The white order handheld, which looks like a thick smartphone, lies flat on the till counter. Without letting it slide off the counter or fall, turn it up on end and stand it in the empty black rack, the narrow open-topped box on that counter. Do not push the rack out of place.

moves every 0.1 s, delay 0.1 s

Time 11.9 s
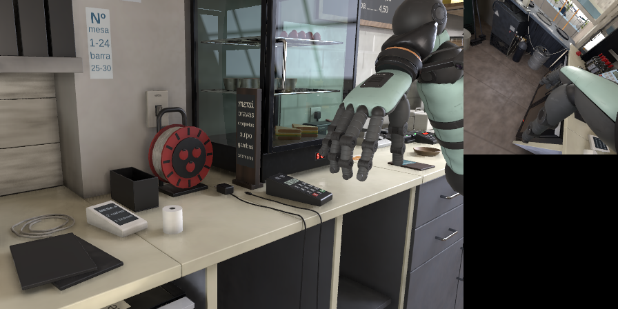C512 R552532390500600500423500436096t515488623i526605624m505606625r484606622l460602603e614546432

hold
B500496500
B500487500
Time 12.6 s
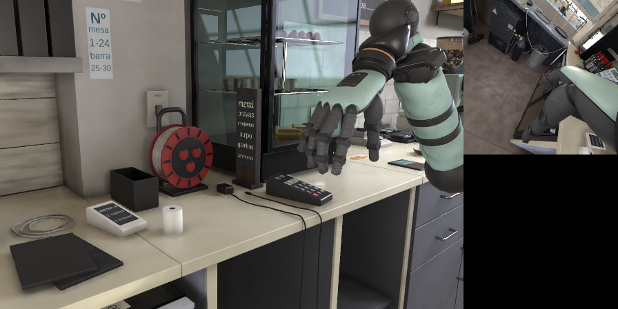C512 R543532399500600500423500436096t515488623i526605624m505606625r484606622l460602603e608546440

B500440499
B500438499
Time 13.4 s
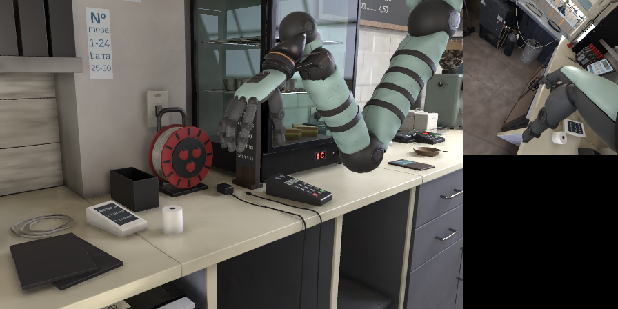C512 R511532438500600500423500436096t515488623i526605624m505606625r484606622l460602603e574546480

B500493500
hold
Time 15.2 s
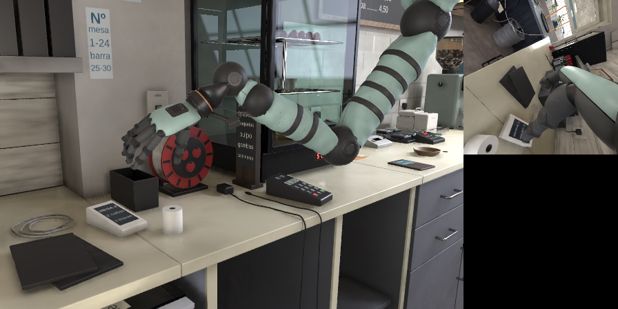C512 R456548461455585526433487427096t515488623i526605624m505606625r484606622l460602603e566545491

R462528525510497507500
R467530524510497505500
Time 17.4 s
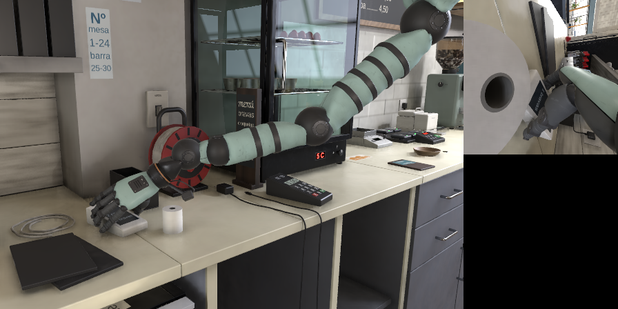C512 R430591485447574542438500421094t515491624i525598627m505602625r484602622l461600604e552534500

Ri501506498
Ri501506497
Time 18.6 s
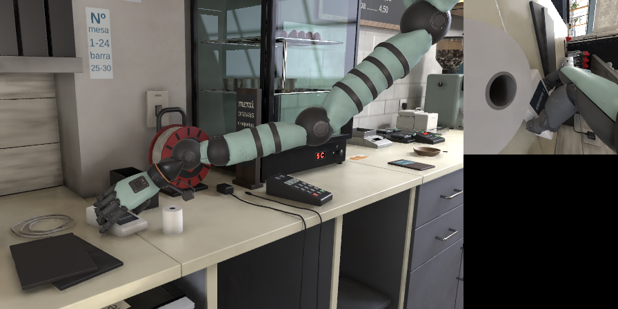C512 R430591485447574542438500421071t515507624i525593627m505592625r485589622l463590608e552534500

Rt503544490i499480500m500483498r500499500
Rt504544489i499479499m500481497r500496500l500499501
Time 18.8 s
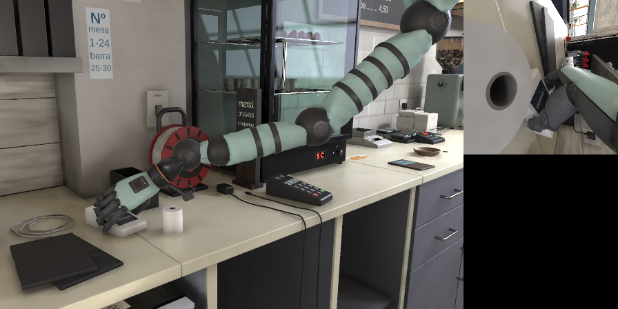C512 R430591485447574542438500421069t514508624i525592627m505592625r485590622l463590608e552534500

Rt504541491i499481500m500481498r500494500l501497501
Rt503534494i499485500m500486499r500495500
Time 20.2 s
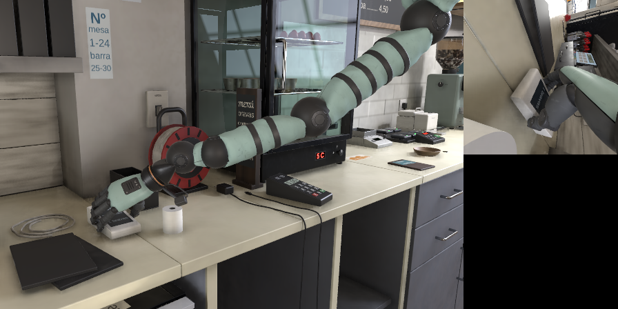C512 R429590482457575551423500436069t515509625i525592626m505592625r486587621l464586609e548527491

Rt500501500i500500501m500500501r500501500
Rt500499500i500501500m500501500l500501500
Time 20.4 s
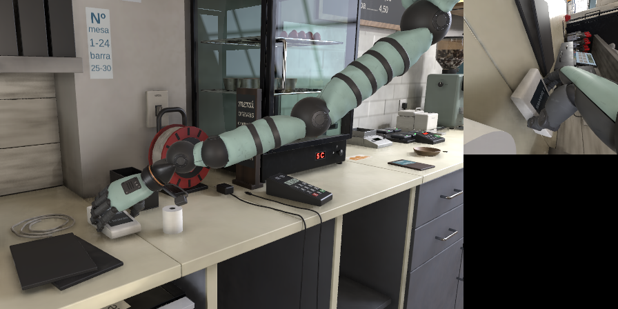C512 R429590482457575551423500436070t515508625i525593626m505593625r486587621l464586609e548528491

hold
Rt500501500i500501500m500501500r500502500
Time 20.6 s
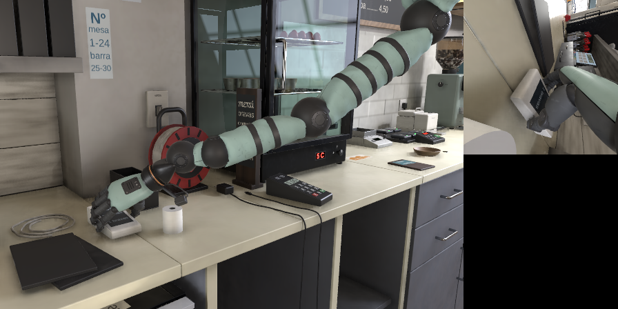C512 R429590482457575551423500436073t515506625i525594626m505594626r486588621l463587609e548528491

Rt500501500m500501500r500502500l500502500
Rt500496500i500505500m500505500r500506500l499505498
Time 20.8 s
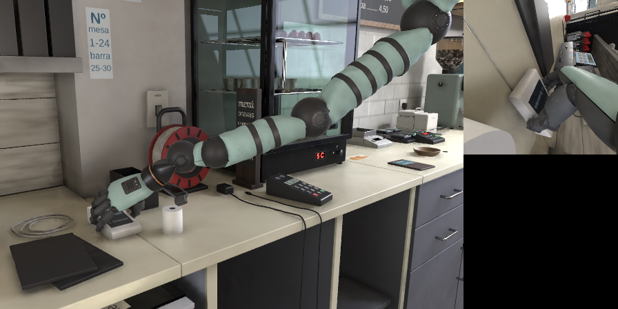C512 R429590482457575551423500436074t515506625i525595626m505595626r485589622l463588609e548528491

Rt500488500i501508499m500508500r499510500l498508497
Rt500485499i501508499m500508500r499510500
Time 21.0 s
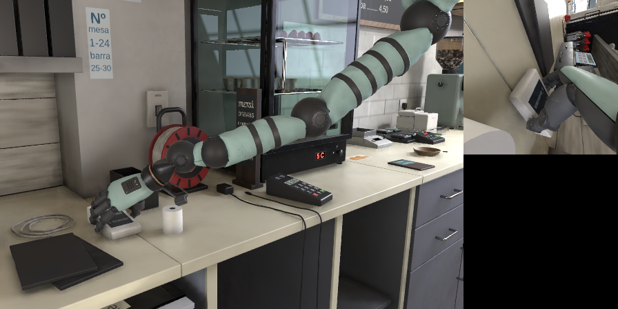C512 R429590482457575551423500436079t515504625i525598626m505597626r485592622l463589609e548528491

Rt500491499m500504499l498507497
R502500497503500501500t500498500m500500499r500502500l499504498
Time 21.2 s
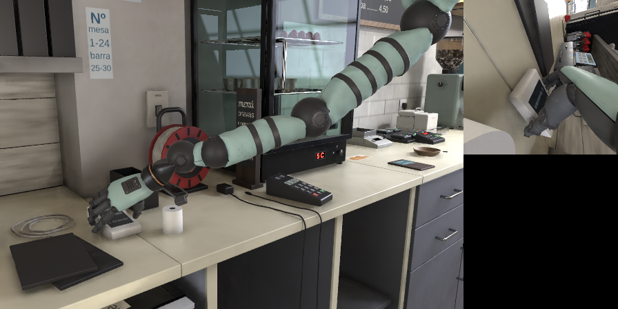C512 R429590482457575551423500436096t515492624i526603625m505603626r484600622l462596606e548528491

R504500493507500505500i500501500m500498500
R506501490508500507500m500498500
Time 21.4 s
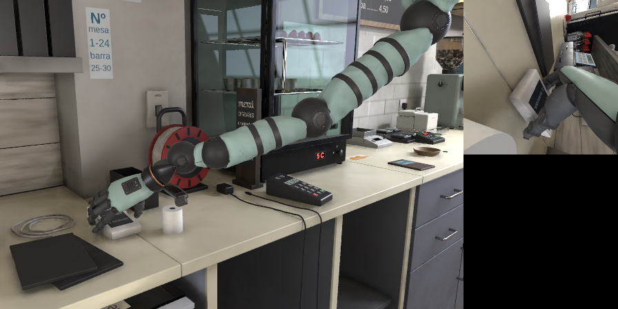C512 R430590481455571554423500436095t515492624i526603625m505602625r484600622l462596606e549529489

R506503491508500506500t500501500i500501500m500498500
R504501494506500505500i500499500
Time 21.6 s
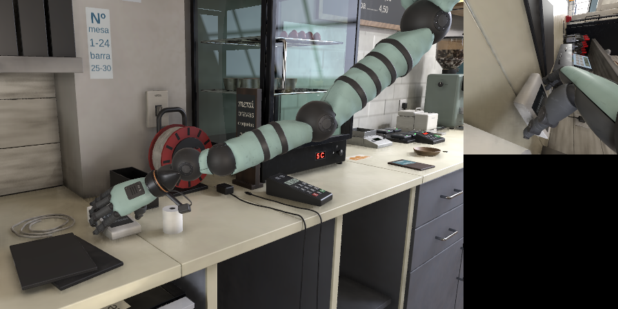C512 R431590479452566557423500436094t515493625i526604625m505601625r484600622l462596606e550530488

R502500497i500497501
R501501500i500498500
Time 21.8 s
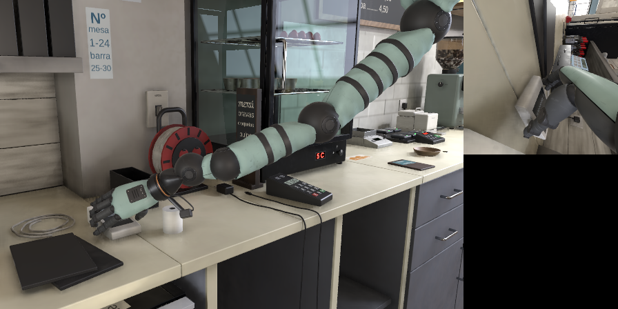C512 R431590478450563560423500436092t515494625i525601626m505600625r484600622l462596606e552530486

Ri500503499
Ri500500499
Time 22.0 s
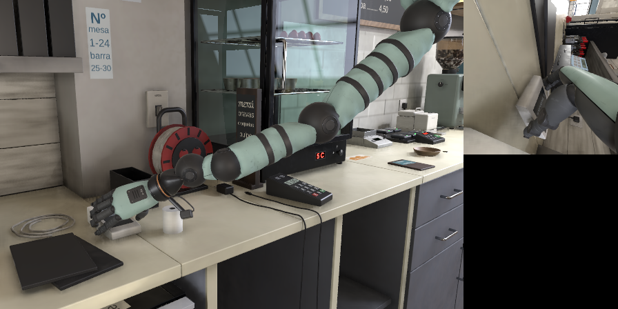C512 R431590478450563560423500436091t515493624i525599626m505600625r484600622l462596606e552530485

Ri500505498
Rt500502500i500503499m500498500r500498500l501498501
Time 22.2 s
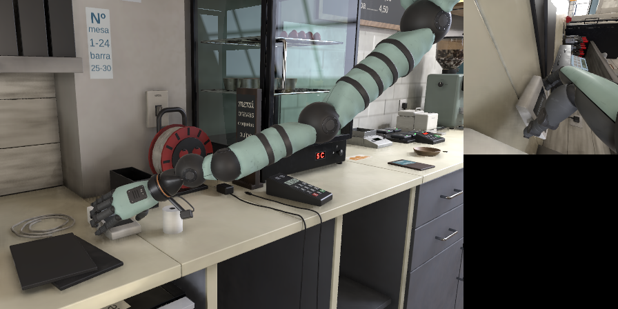C512 R431590478450563560423500436091t515494624i525598627m505600625r484600622l462596606e552530485

Rt500505500i501506498m500494500r500495500l501495502
Rt500508500m500491500r501491500l502492503
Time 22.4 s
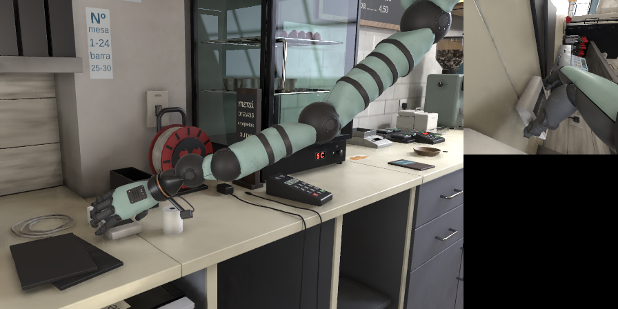C512 R431590478450563560423500436089t515495625i525599626m505599625r485599622l462595607e552530485

Rt500510500m500489500r501490500l502490502
Rt500511500m500489500r501489500l502492501
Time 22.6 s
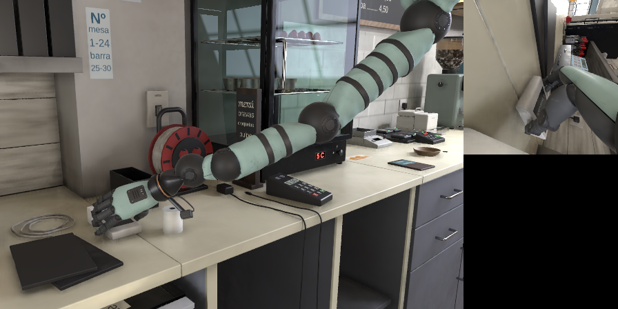C512 R431590478450563560423500436079t515502625i525600626m505591625r485592622l463588609e552530485

Rt500511500m500489500r501489500l501495500
Rt500515500i500495501m500496500r500503500l499507499
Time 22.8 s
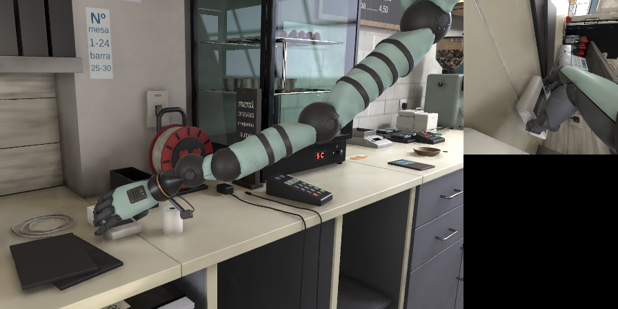C512 R431590478450563560423500436076t515503624i525600626m505590625r486586622l464583609e552530485

Rt502532497i499486503m500492499
Rt503547491i499479503m500487498
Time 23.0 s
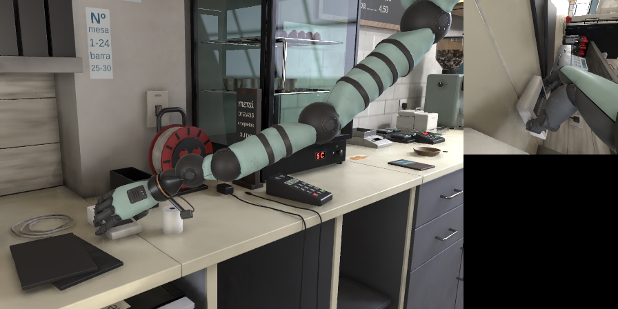C512 R431590478450563560423500436073t515505625i525596627m505590625r485589622l463590609e552530485

Ri499482502m500486498
Rt504546489i499482501m500483497r500499500l500499500
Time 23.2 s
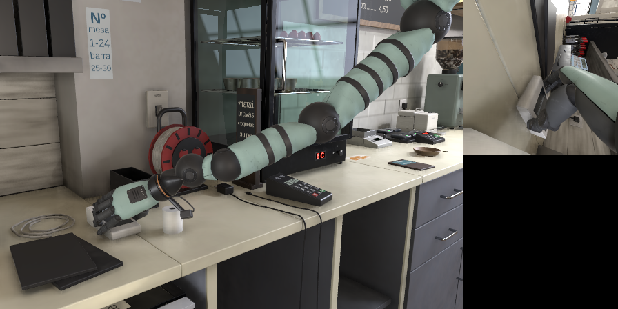C512 R431590478450563560423500436071t514506625i525595628m505591625r485591622l463591608e552530485

hold
Ri499484501m500481497
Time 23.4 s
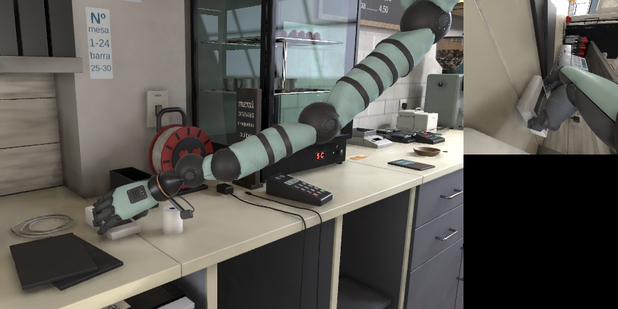C512 R431590478450563560423500436069t514508625i525593627m505592625r485590622l463590609e552530485

R499499500499500499500t505543490m500479498
R498494501496500496500
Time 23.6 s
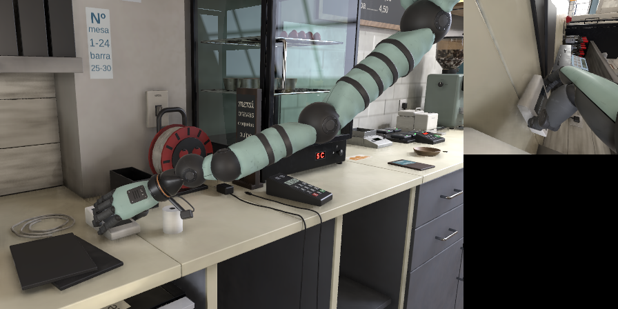C512 R431590478451563559423500436069t514509625i525594627m505592625r485590622l463590608e552530486

R497487503491500493500
R495481505486500489500
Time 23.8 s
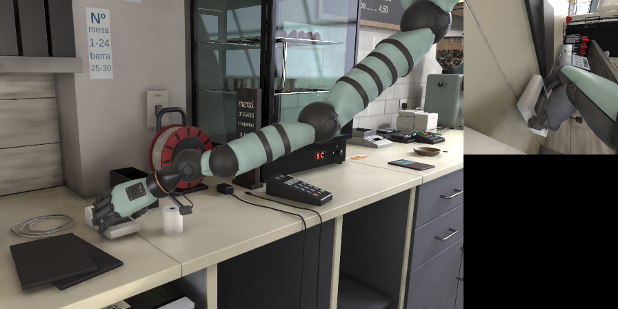C512 R431589478453567557423501436069t514509625i525594627m505592625r485590622l463590608e551530486

R493477508482500485500
R489473511480500484500
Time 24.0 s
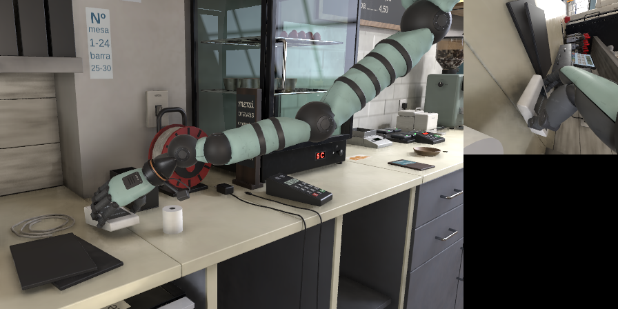C512 R430585479460578548423500436069t514509625i525594627m505592625r485590622l463590608e550530490

R489471513480501483500
R492461511482506483500
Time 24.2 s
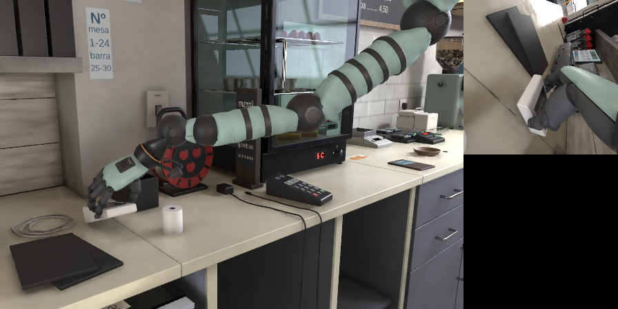C512 R429580481470589536423500436069t515509625i525594627m505592625r485590622l463590608e545525495

R494450508485512485500
R497447506487519490500
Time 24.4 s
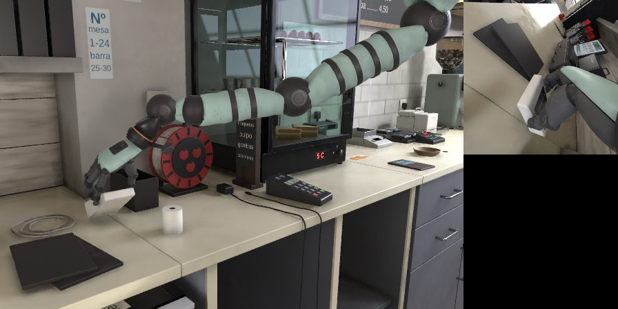C512 R428571483484595526420502440069t515509625i525594627m505592625r485590622l463590608e538516500

R500449509489524495500
R502455511490525498500
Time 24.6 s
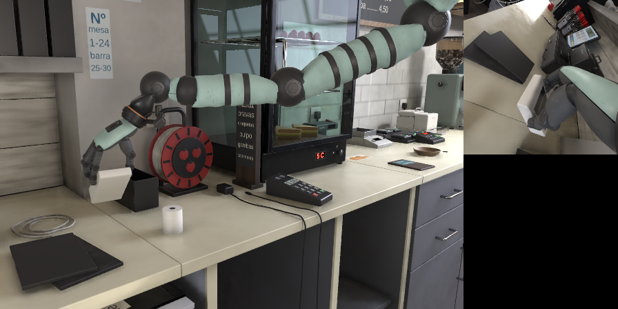C512 R428559484493598518411503454069t515509625i525594627m505592625r485590622l463590608e535510502

R501459515490526500500
R501465520490526501500
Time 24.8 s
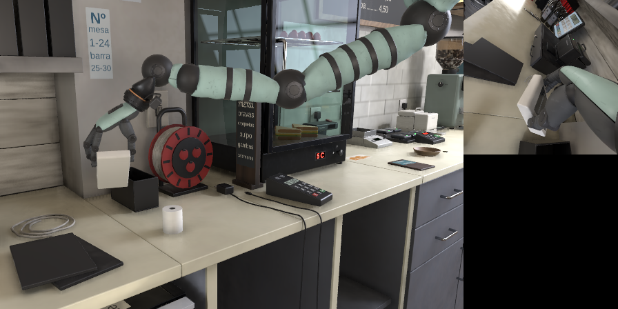C512 R428550487497599512404501472069t515509625i525594627m505592625r485590622l463590608e536511502

R501471524490525501500
R499477529489525502500
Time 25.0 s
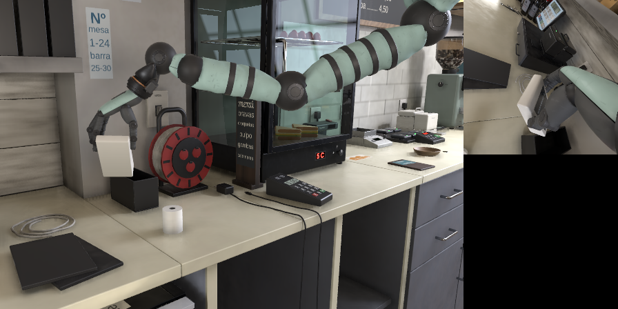C512 R429543492498600504400498491069t515509625i525594627m505592625r485590622l463590608e536512501

R498482531489525503500
R499487533489525503500
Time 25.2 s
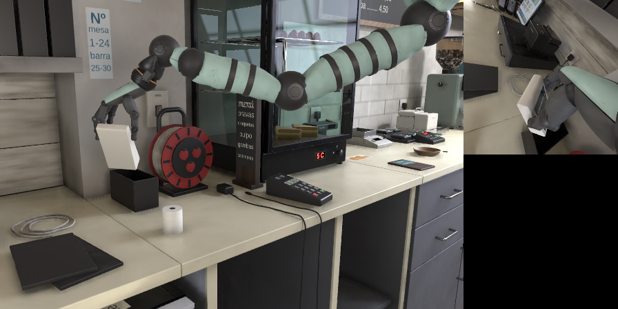C512 R429538498496600495401497511069t515509625i525594627m505592625r485590622l463590608e536512502

R499491534488524504500
R498496536488523505500
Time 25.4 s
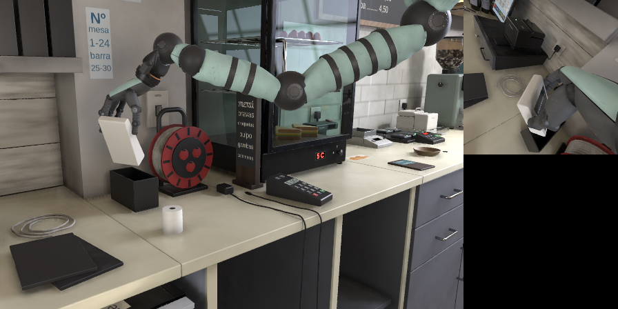C512 R429536505492599487405496530069t515509625i525594627m505592625r485590622l463590608e536512503

R497500536487523506500
R497503534487522507500
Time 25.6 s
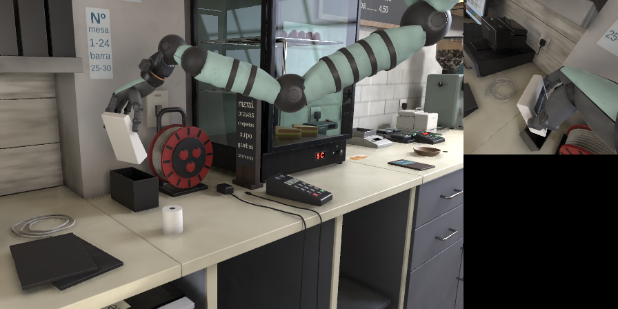C512 R428535512485597479412496547069t515509625i525594627m505592625r485590622l463590608e537514506

R498507533488520507500
R498509528489516506500
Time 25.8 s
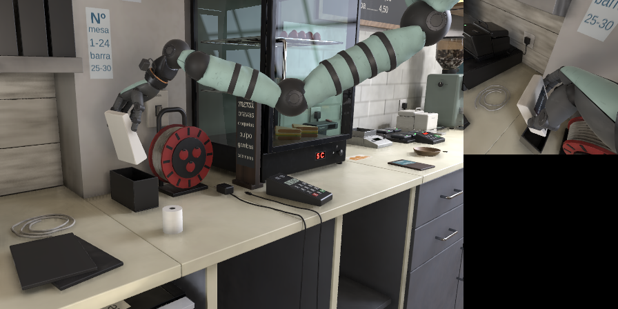C512 R427536520476593473421497561069t515509625i525594627m505592625r485590622l463590608e538517509

R497509523491513506500
R498508518493511506500
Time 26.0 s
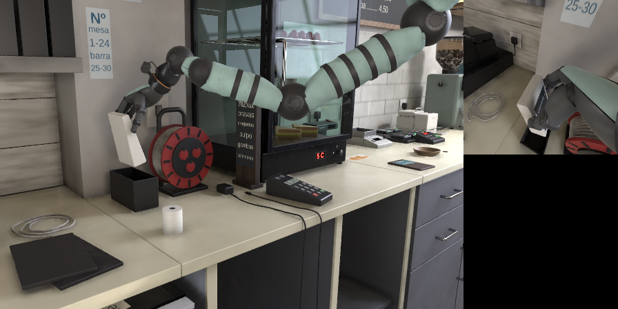C512 R426539526468589468428499570069t515509625i525594627m505592625r485590622l463590608e540520513

R499508513494508505500
R499504507497504503500
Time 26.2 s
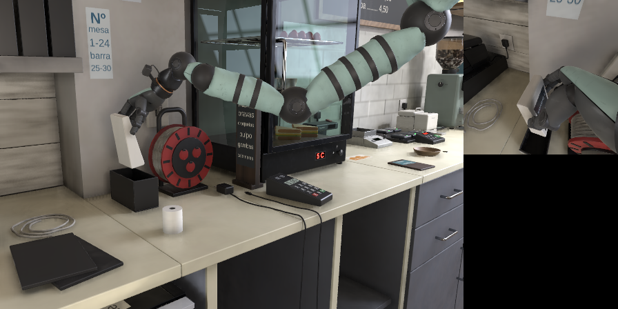C512 R426540529462586467434500575069t514509625i525594627m505592625r485590622l463590608e542522515

hold
hold
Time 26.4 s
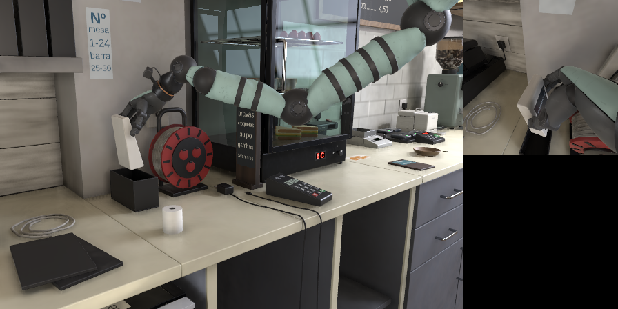C512 R426541530460585466436500577069t514509625i525594627m505592625r485590622l463590608e543524516

hold
R501507500
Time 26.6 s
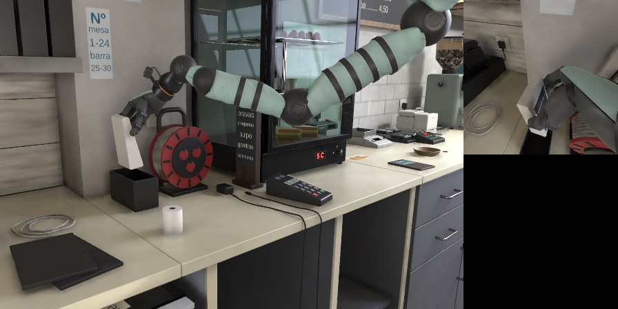C512 R426541530460585466436500577069t514509625i525594627m505592625r485590622l463590608e543524516

R501516500499500499500
R502524501
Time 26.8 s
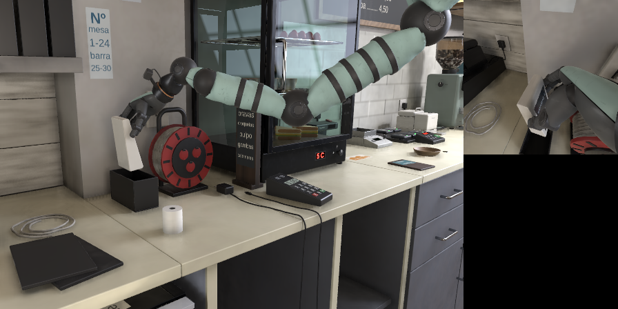C512 R426544530460585466436500577069t514509625i525594627m505592625r485590622l463590608e543524516

R501527501499500499500
R502530501
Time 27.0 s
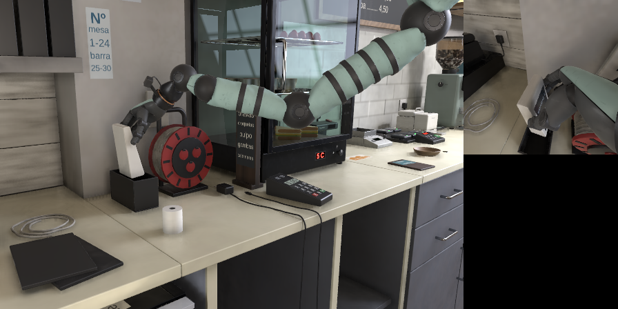C512 R426551530461585465436502577069t514509625i525594627m505592625r485590622l463590608e545527517

R501528501
R501524500
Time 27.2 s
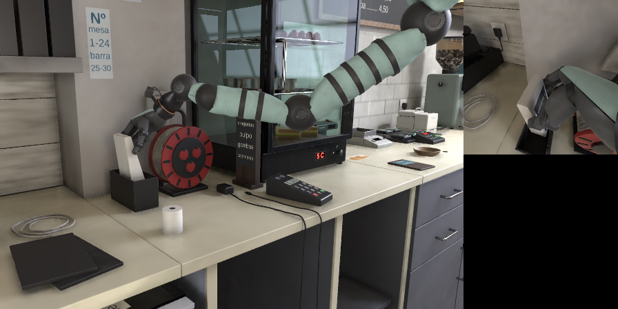C512 R426558530461585465436502577069t514509625i525594627m505592625r485590622l463590608e546528517

R501521500
R500517501
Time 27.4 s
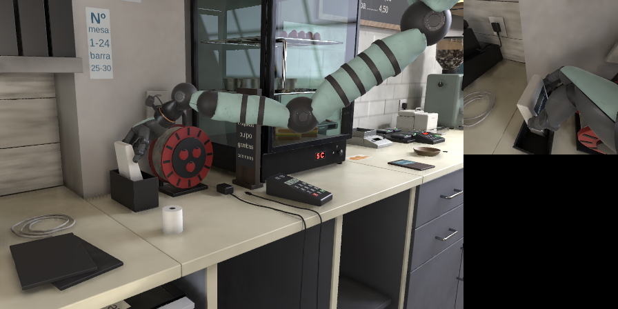C512 R427561530461585465436503577069t514509625i525594627m505592625r485590622l463590608e547529517

R500514500
R500510500
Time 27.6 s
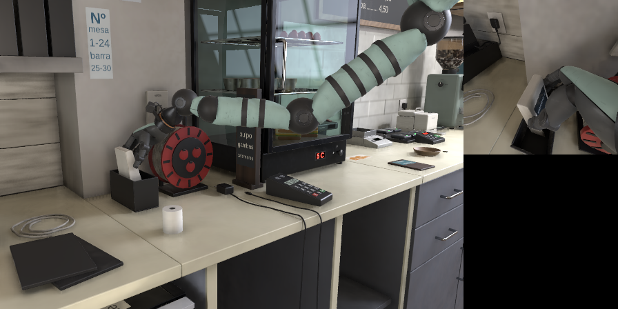C512 R427565530461585465436502577069t514509625i525594627m505592625r485590622l463590608e547530517

R501507500t506543490i500485502m499479498
Ri500485502m499479498
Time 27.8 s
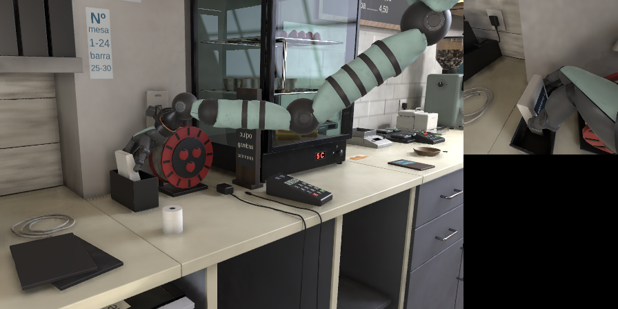C512 R427568530461585465436502577069t515509625i525594627m505592625r485590622l463590608e548530517

Ri500484502m499479498
Ri500483502m499479498
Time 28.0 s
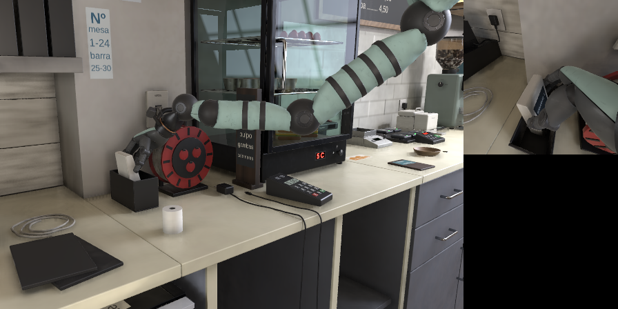C512 R427568530461585465436502577070t515509625i525595627m505592625r485590622l463590608e548530517

R500500500i500483502m499479498
Ri500483502m499480498
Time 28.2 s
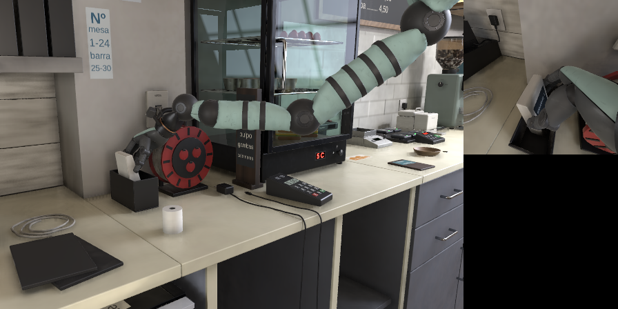C512 R427568530461585465436502577070t516508625i525595627m505592625r485590622l463590608e548530517

Rt504543490i500483502m499480498
R500501500t502522497i500491501m499490499
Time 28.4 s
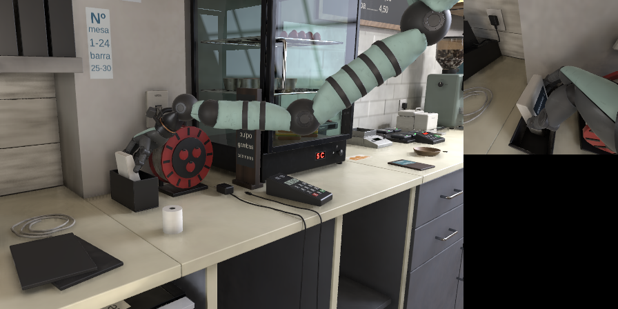C512 R427568530461585465436502577070t516508625i525595627m505592625r485590622l463590608e548530517

Rt501500500i500499500m500499500
Rt500499500i500501500m500501500r500501500l500501500
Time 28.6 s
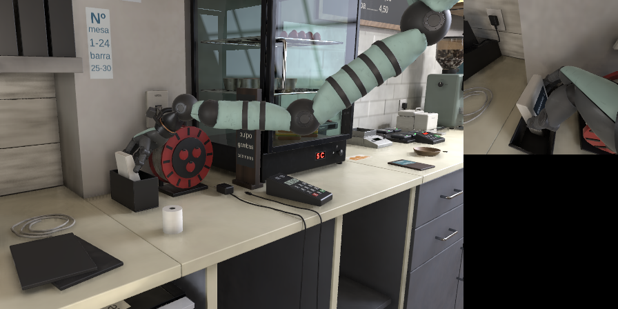C512 R427568530461585465436502577071t515508625i525595627m505592625r485590622l463590608e548530517

R500500500
Rt500501500i500501500m500501500r500502500
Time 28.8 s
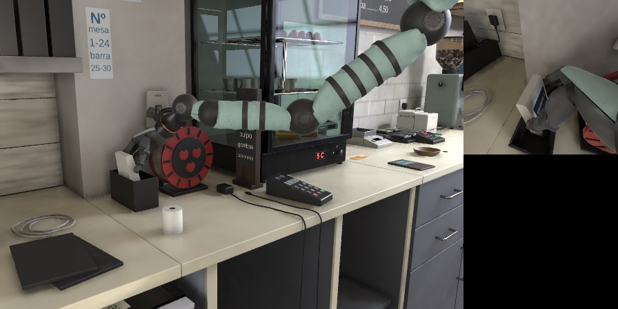C512 R427568531461585465436502577075t516505625i525597627m505593625r485590622l463591608e548530517

Rt500501500m500501500r500502500l500501500
Rt500497499i500501499m500505500r500505500l499504498
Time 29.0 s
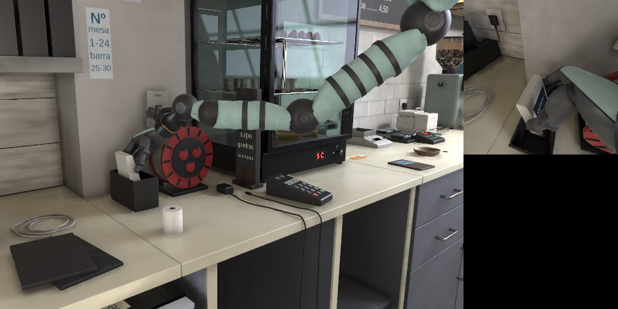C512 R427568530461585465436502577076t515505625i525598627m505594625r485591622l463591608e548530517

Rt500492499i500505499m500508500r499508500l499506498
Rt500487499i501507498m500510500r499510500l498507497
